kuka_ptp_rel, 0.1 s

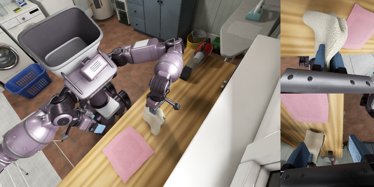R joints 140 104 -64 142 -59 74 -16, 502 -191 219, 21 37 -90, -98 4 -22, 92. L joints 133 62 -69 105 110 -87 75, 672 49 182, -1 -22 -97, 0 -97 22, 15. Torso joints 78. Camera 879 -204 820, -43 37 -82, 76 64 -11

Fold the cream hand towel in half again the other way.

R: PTP_REL {A1 -0.22, A2 0.12, A3 -0.17, A4 0.11, A5 -0.12, A6 -0.18, A7 -0.14}
L: PTP_REL {A1 0.40, A2 -1.55, A3 0.25, A4 -1.08, A5 -0.17, A6 0.19, A7 1.11}
L: GRIP(13.1)
